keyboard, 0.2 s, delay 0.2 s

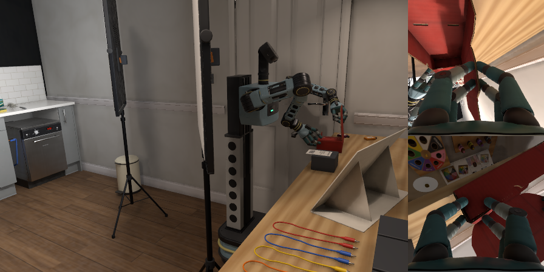R 647 511 1765, 80 60 -2, 41 -52 75, 26, tips 19 -21 131, 19 21 131, -19 19 131, -19 -26 131. L 852 425 1916, 2 61 -79, 95 -26 -18, 0, tips 19 5 130, 19 -8 131, -19 -6 130, -19 7 131. Base. Camera 1392, -1 25 97, 100 4 0

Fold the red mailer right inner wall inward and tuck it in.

R> a1 f1 s2 k1 j4 x19 thumb 0 7 -3 index 0 -12 -5 middle 0 -15 -5 ring 0 13 -4 L> d2 s2 i1 j1 index 1 0 1 middle 1 0 0 ring 1 -1 0
